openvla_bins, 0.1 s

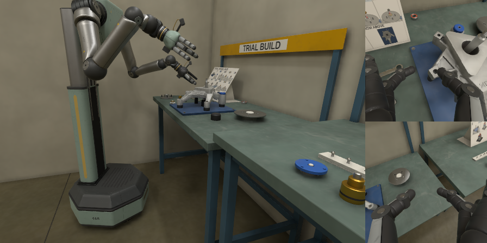R 51 -289 897, 84 55 6, -11 28 -95, 40, tips 0 -30 144, 23 103 129, 0 28 146, -23 99 133. L 86 -287 1515, 74 66 11, -9 27 -96, 41, tips 0 30 145, 23 -97 134, 0 -28 147, -23 -101 131. Base. Camera 1088, 1 -96 -28

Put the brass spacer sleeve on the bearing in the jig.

128 128 128 128 128 128 82 128 128 128 128 128 128 128 128 128 128 128 128 119 128 144 128 131 127 83 128 128 128 128 128 129 128 128 128 128 128 128 128 128 128
